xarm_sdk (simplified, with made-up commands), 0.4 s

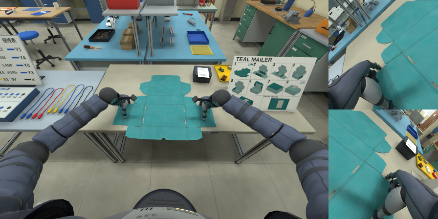R 594 -202 13, -8 0 -100, 100 2 -8, 74, tips 15 -12 123, 15 109 122, 6 44 75, -10 40 66, -21 39 60. L 588 245 14, -7 0 -100, -100 -2 7, 73, tips 15 12 123, 15 -108 123, 6 -44 75, -10 -40 66, -21 -39 59. Base. Head 2 50. Camera 127 3 586, 64 3 -77, 4 -100 0
right.set_servo_cartesian([593.8, -201.8, 13.4, -175.6, -0.1, 91.3])
right.set_gripper_position(652)
right.move_thumb(15.1, -12.3, 123.0)
right.move_index(14.7, 109.0, 122.3)
right.move_middle(6.0, 43.7, 74.6)
right.move_ring(-9.8, 39.7, 66.2)
right.move_little(-21.4, 39.0, 60.0)
left.set_servo_cartesian([588.3, 245.0, 13.6, 175.8, 0.0, -88.8])
left.set_gripper_position(648)
left.move_thumb(15.1, 12.3, 123.0)
left.move_index(15.2, -108.1, 122.5)
left.move_middle(6.1, -43.8, 74.6)
left.move_ring(-10.1, -40.1, 66.4)
left.move_little(-21.4, -39.2, 59.3)
base.move(0.0, 0.0, 0.0)
head.move(2.4, 50.5)

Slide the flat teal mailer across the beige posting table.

right.set_servo_cartesian([535.2, -204.4, 13.0, -174.8, -0.1, 91.3])
right.set_gripper_position(607)
right.move_thumb(14.9, -11.9, 123.1)
right.move_index(16.0, 102.9, 124.4)
right.move_middle(6.1, 44.0, 74.8)
right.move_ring(-9.8, 39.7, 66.0)
right.move_little(-20.9, 38.7, 59.9)
left.set_servo_cartesian([531.5, 244.3, 14.2, 175.1, 0.0, -88.8])
left.set_gripper_position(628)
left.move_thumb(15.0, 12.0, 123.1)
left.move_index(15.2, -103.1, 124.5)
left.move_middle(6.1, -43.8, 74.5)
left.move_ring(-10.2, -40.3, 66.7)
left.move_little(-21.3, -38.5, 60.0)
base.move(0.1, 0.0, 0.0)
